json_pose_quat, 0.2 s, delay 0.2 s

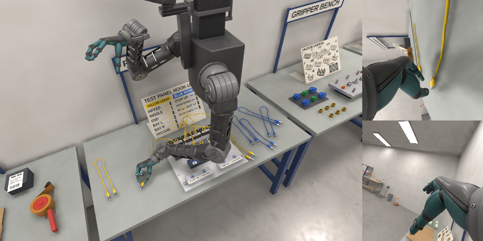R 439 58 736, 47 60 -65, 63 28 72, 96, tips 15 -12 123, 21 106 124, 4 106 125, -13 107 122. L 458 137 39, 42 69 -59, -86 51 0, 14, tips 15 -27 124, 15 -67 125, 6 -44 70, -10 -40 64. Base. Camera 331 868 1109, -14 -72 -68, -96 27 -9
{"right": {"position": [0.439, 0.058, 0.736], "rotation": [0.073, 0.432, 0.798, 0.414], "gripper": 0.096, "thumb": [0.015, -0.012, 0.123], "index": [0.021, 0.106, 0.124], "middle": [0.004, 0.106, 0.125], "ring": [-0.013, 0.107, 0.122]}, "left": {"position": [0.458, 0.137, 0.039], "rotation": [0.395, -0.440, 0.775, 0.224], "gripper": 0.014, "thumb": [0.015, -0.027, 0.124], "index": [0.015, -0.067, 0.125], "middle": [0.006, -0.044, 0.070], "ring": [-0.010, -0.040, 0.064]}, "base": [0.000, 0.000, 0.000]}

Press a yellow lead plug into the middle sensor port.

{"left": {"position": [0.458, 0.137, 0.047], "rotation": [0.396, -0.439, 0.775, 0.224], "thumb": [0.015, -0.026, 0.124], "middle": [0.006, -0.044, 0.073], "ring": [-0.010, -0.040, 0.065]}}
